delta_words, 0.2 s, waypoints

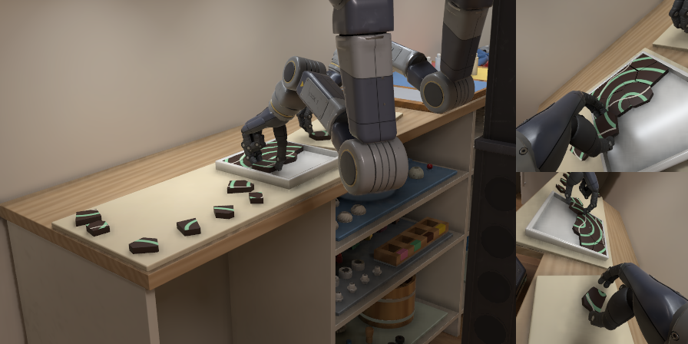R 144 487 1695, -2 100 0, -92 -2 -39, 55, tips 15 12 124, 24 82 126, 7 82 126, -10 40 66, -21 39 60. L 3 484 1417, -1 100 1, 76 1 -65, 44, tips 16 -17 124, 24 -76 126, 6 -76 125, -10 -42 56, -22 -42 51. Base. Camera 532, -1 34 94, 100 4 0

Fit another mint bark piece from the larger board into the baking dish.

R right 0 open 1t500499500i500500500m500500500r500500501l500500500 L left 2 away 1 close 15t500492499i500505499m500505499r500500500l501501501 B500500500
